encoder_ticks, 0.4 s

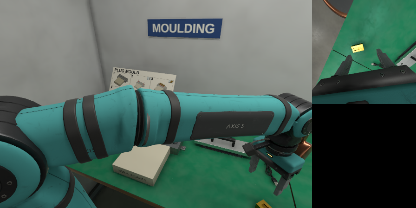R joints 68 -16 118 0 78 -6, 223 -396 933, 1 1 -100, 89 46 1, 73. Base. Camera -141 -118 1382, 87 8 -48, 8 -100 -3
2821,1868,3385,2053,2940,1983,73,0,0,2048

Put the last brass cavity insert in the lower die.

2864,1905,3441,2048,2846,1932,73,0,0,2048
